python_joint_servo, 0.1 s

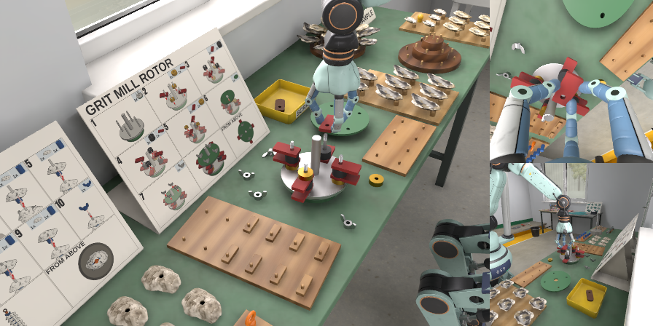R joints -19 16 102 -5 51 -157, 432 152 875, -1 0 -100, -100 3 1, 30, tips 0 -27 147, 18 11 145, -18 11 144. Torso joints 155. Base. Camera 200 930 1441, 39 -66 -65, -88 -47 -6
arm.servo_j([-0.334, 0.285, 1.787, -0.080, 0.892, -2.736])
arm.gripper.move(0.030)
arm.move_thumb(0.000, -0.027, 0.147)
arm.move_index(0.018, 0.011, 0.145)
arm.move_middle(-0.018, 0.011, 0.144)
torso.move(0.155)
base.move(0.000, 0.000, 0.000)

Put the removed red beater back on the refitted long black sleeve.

arm.servo_j([-0.330, 0.306, 1.797, -0.081, 0.853, -2.747])
arm.gripper.move(0.015)
arm.move_thumb(0.000, -0.014, 0.142)
arm.move_index(0.016, 0.001, 0.143)
arm.move_middle(-0.017, 0.003, 0.143)
